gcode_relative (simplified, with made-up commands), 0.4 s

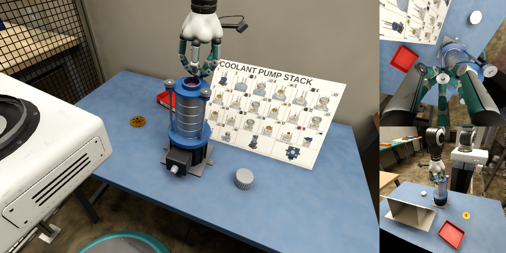R 517 -82 312, 0 0 -100, -91 42 0, 21, tips 0 -19 146, 18 -5 146, 10 16 146, -11 14 146, -17 -6 146. Base. Camera 34 -304 584, 66 33 -68, 48 -88 3

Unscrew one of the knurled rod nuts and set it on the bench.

G91 G1 X-0.3 Y-0.6 Z3.6 A-0.2 B-0.3 C2.2 S6.6
M100 (thumb) 0.0 -0.5 0.1
M100 (index) -0.1 1.3 0.0
M100 (middle) 1.0 0.7 1.1
M100 (ring) -0.6 -0.8 -0.1
M100 (little) 0.8 -0.7 0.0
